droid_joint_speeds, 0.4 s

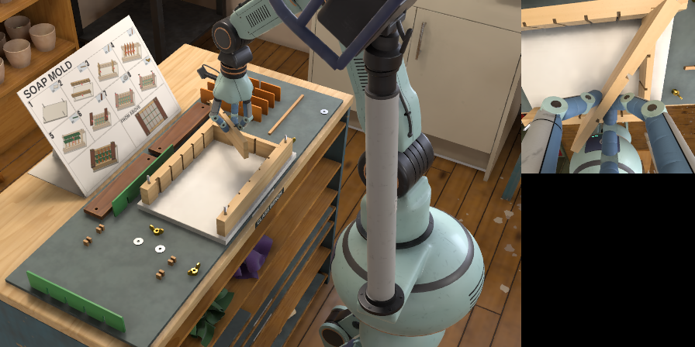R joints 10 9 116 4 47 113, 398 -59 160, 2 3 -100, -57 -82 -3, 7, tips 0 -17 146, 6 6 144, -6 6 144. Torso joints 280. Base. Camera -285 1069 1168, 35 -66 -66, -88 -48 1

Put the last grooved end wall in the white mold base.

[-0.65, -0.03, 0.08, -0.09, -0.11, -0.20, 1.00, 0.000, 0.000, 0.000, 0.000, 0.000, 0.000, 0.000, 0.000, 0.000, 0.000, 0.000, 0.000, 0.000]
